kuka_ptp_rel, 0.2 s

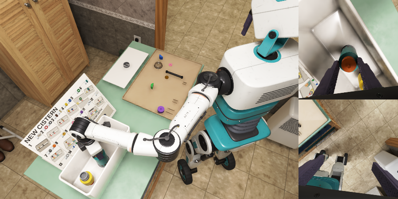R joints 122 48 -84 115 123 -107 73, 336 -191 1180, 0 0 -100, 0 -100 0, 128. L joints 85 132 -90 77 -85 87 -126, 15 743 965, 0 0 -100, -94 -34 0, 48. Torso joints 398. Base. Camera -344 604 1849, 53 -16 -83, -30 -96 0

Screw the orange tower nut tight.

R: PTP_REL {A1 0.04, A2 -0.04, A3 0.02, A4 -0.10, A5 0.03, A6 -0.06, A7 -0.02}
L: PTP_REL {A1 -1.20, A2 -0.03, A3 -0.07, A4 0.03, A5 0.99, A6 -0.79, A7 23.42}
